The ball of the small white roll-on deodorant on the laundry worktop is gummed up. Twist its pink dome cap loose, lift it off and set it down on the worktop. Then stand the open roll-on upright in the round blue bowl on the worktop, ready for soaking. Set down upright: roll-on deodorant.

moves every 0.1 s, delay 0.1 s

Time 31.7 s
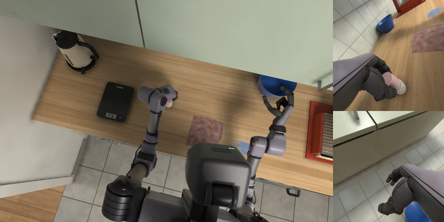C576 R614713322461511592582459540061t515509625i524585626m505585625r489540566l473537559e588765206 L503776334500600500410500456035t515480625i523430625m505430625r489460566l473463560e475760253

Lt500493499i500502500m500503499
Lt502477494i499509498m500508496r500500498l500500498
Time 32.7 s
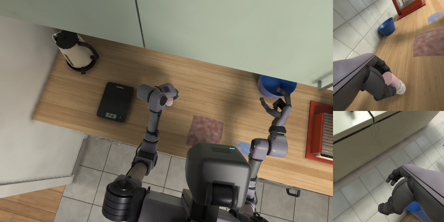C576 R611714320454516587583474549061t515509625i524585626m505585625r489540566l473537559e590765206 L504768334503600501410503457031t515477624i522431625m505432625r489460560l473463555e475759256

R482506493483490515500 L513479491505509480500t504464486i499519494m500517492l500499498
R482507493483489516500 L515482490505511477500r500499499l500499498
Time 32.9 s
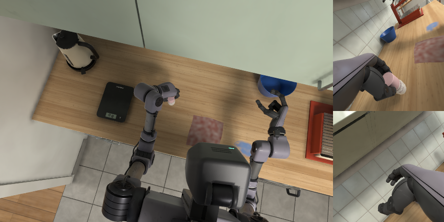C576 R606716319446520582582491557061t515509625i524585626m505585625r489540566l473537559e591764207 L506761332513599503408513462030t515477624i522431625m505432625r488459558l473462554e471759257

R482507493483490516500 L515482489505512476500r500499499
R482507494483490515500 L514483489505512476500m500517493r500499499l500499499
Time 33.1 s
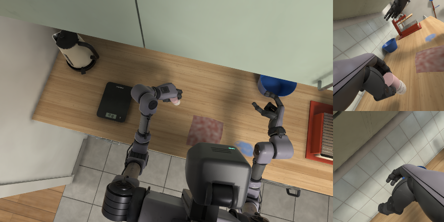C576 R602718317437523574577509563061t515509625i524585626m505585625r489540566l473537559e595763208 L510757330529595506409530471030t515477624i522431625m505432625r488459557l473462552e463761255

R482508494483490516500 L515483490505512475500
R482507494484490516500 L516483490505511476500
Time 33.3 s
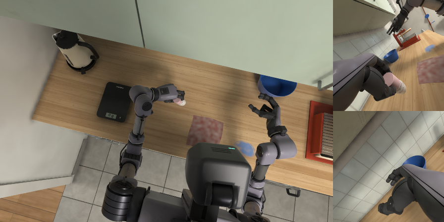C576 R597719315429524566570526566061t515509625i524585626m505585625r489540566l473537559e599761210 L514753328546589507413546480030t515477624i522431625m505432625r488458556l473461552e456761254

R482507494483490516500 L516483490505511476500
R482508494483490516500 L516484491505511476500
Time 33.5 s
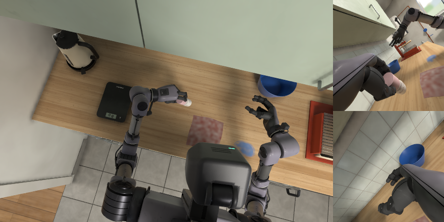C576 R593721313422523558562542567061t515509625i524585626m505585625r489540566l473537559e603759211 L518749326561579505421561490030t515477624i522431625m505432625r488458556l472461551e451761253

R482508494484490516500 L515484492505511476500
R481508494483489516500 L516484491505511475500
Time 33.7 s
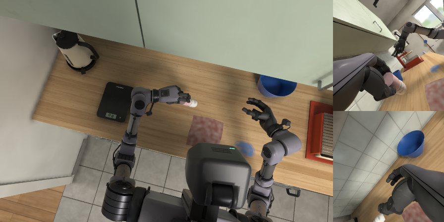C576 R588723311415520549551557564061t515509625i524585626m505585625r489540566l473537559e607758212 L523745324574567503433574499030t515477624i522431625m505432625r488458556l472461551e449760253

R481509494483489516500 L517484491505511476500
R482509495484490516500 L517484492505511477500
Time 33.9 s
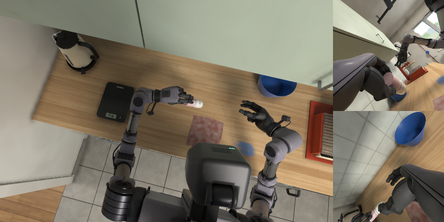C576 R584724309410515540538571559061t515509625i524585626m505585625r489540566l473537559e610756213 L526741321585552498448585508030t515477624i522431625m505432625r488458556l472461551e449760254

R480508495484491515500 L517484492505512476500
R477506499489493511500 L517485492505511477500
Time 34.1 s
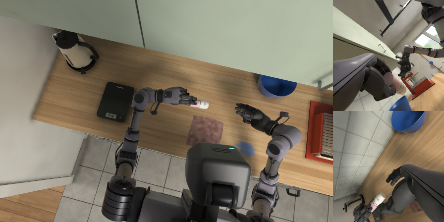C576 R579726308405508532524582552061t515509625i524585626m505585625r489540566l473537559e611755215 L531736319593537493465592515030t515477624i522431625m505432625r488458556l472461551e453760256

R474504503493496507500 L517485492505510478500
R474502505496498504500 L515487493504510481500
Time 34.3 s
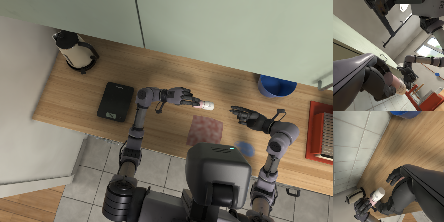C576 R574727307404502526514588545061t515509625i524585626m505585625r489540566l473537559e608756217 L535732317597520486483596521030t515477624i522431625m505432625r488458556l472461551e458759258

R480500505 L511490496503507486500
R488500503 L507494498502504492500
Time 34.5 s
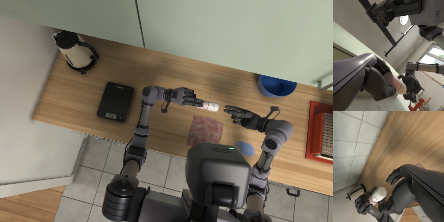C576 R569728308403500525510590542061t515509625i524585626m505585625r489540566l473537559e599758221 L538729315598506479499597525030t515477624i522431625m505432625r488458556l472461551e464758260

hold
hold
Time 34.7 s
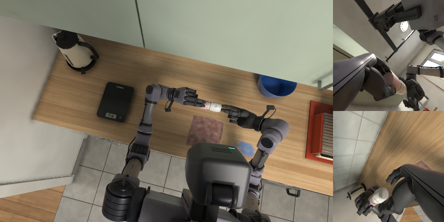C576 R566728308403500524510590542061t515509625i524585626m505585625r489540566l473537559e594759223 L540727315597500476507596527030t515477624i522431625m505432625r488458556l472461551e468757262

hold
R494500502t500501500i500499500m500498500
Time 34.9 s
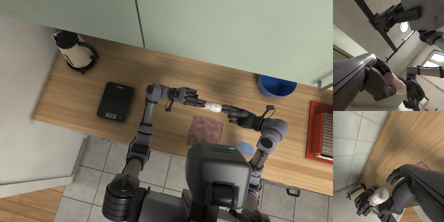C576 R566728308403500524510590542061t515509625i524585626m505585625r489540566l473537559e594759224 L540727315597500476507596527030t515477624i522431625m505432625r488458556l472461551e468757262

R487500504t500504500i500495500m500495500
R482499505 L499500500
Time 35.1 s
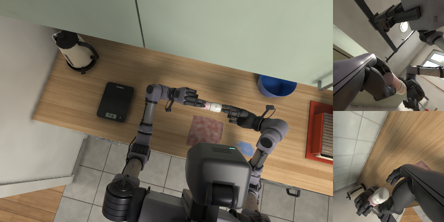C576 R565728308403500524510590542061t515509625i524585626m505585625r489540566l473537559e592759224 L540727315597500476507596527030t515477624i522431625m505432625r488458556l472461551e468757262

R481499505t500504500i500495500m500495500 Lt505465487r500499500l500499499
R483500504t500504500i500495500m500495500
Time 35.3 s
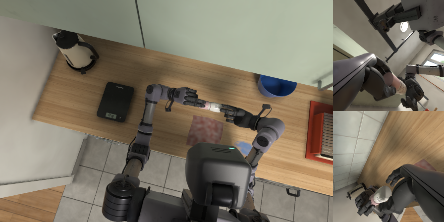C576 R561728310403500524510590542055t515511625i524581626m505581625r489540566l473537559e585760227 L540727315597500476507596527030t515477624i522431625m505432625r488458556l472461551e468757262

R485500504i500495500m500495500
R491500503t500504500i500495500m500495500
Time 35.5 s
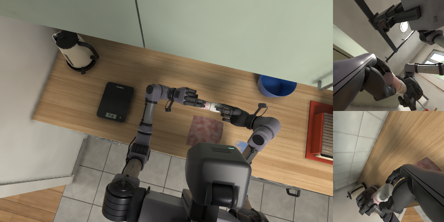C576 R557727310403500524510590542050t515513625i523579626m505579625r489540566l473537559e577760229 L540727315597500476507596527030t515477624i522431625m505432625r488457556l472460551e468757262

Rt500504500i500495500m500495500
Rt500504500i499495500m500495500
